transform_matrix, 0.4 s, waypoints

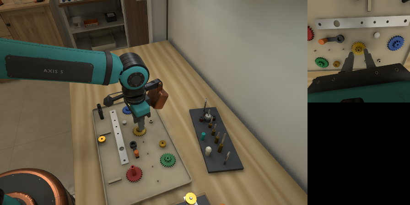R 682 103 847, 0 0 -100, -32 95 0, 31. Camera 674 -363 1381, 10 72 -69, 98 -18 -4
matrix: -0.946 -0.323 -0.003 0.682 -0.323 0.946 -0.003 0.103 0.004 -0.002 -1.000 0.847; gripper: 0.031

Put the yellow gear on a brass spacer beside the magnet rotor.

matrix: -0.946 -0.324 -0.006 0.681 -0.324 0.946 -0.002 0.103 0.006 -0.001 -1.000 0.823
